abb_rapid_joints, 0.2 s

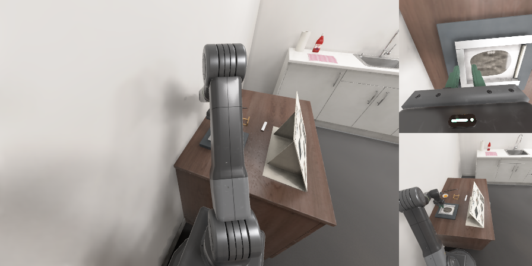R joints -28 47 75 0 58 31, 585 204 65, 0 0 -100, -5 -100 0, 27. Torso joints 461. Base. Head 22 42. Camera -92 33 659, 69 28 -67, 38 -93 0
MoveAbsJ [-27.7,46.9,75.0,0.2,58.1,30.8], vmax, fine, tool0;
g_MoveTo 27.1;
Set_torso [461.3];
Set_base [0.0,0.0,0.0];
Set_head [22.1,42.0];

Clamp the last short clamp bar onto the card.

MoveAbsJ [-23.1,48.7,71.6,0.2,59.8,26.7], vmax, fine, tool0;
g_MoveTo 32.1;
Set_base [0.1,0.1,0.0];
